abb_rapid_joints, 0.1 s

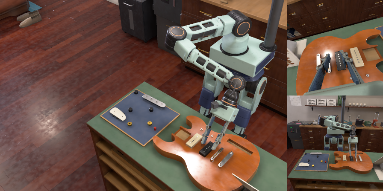R joints 25 83 78 120 -130 81 -78, 557 224 946, 64 2 -76, 1 -100 -1, 40. Torso joints 433. Base. Camera 1390 715 2097, -51 -54 -67, -68 73 -7
MoveAbsJ [25.1,82.8,77.9,120.2,-130.5,81.2,-77.9], vmax, fine, tool0;
g_MoveTo 40.4;
Set_torso [432.6];
Set_base [0.0,0.0,0.0];

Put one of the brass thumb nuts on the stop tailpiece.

MoveAbsJ [34.1,81.2,80.7,119.8,-120.6,75.2,-89.0], vmax, fine, tool0;
Set_torso [430.7];
Set_base [-0.1,-0.1,0.0];
